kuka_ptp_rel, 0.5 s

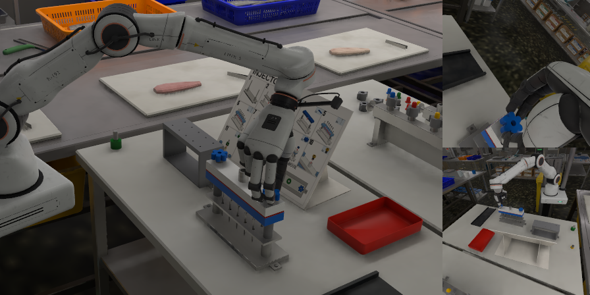R joints 41 47 60 -70 116 87, 456 -516 1045, 0 -1 -100, -96 -28 0, 32, tips 21 38 177, 34 90 178, 9 91 178, -14 61 79, -31 60 72. Torso joints 580. Base. Camera -518 -1332 1811, 62 63 -46, 72 -69 4

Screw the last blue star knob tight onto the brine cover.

PTP_REL {A1 1.72, A2 8.92, A3 -15.43, A4 -8.31, A5 22.10, A6 -2.94}
GRIP(16.5)
